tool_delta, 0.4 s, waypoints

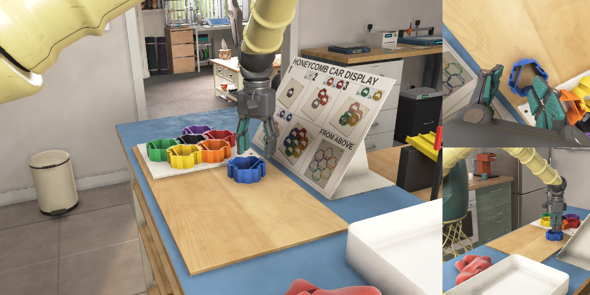R 73 358 896, -1 100 0, -88 0 48, 60. Base. Camera 451, -2 37 93, 100 4 0

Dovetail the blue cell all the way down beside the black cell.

R501498503500500500500 B500500500
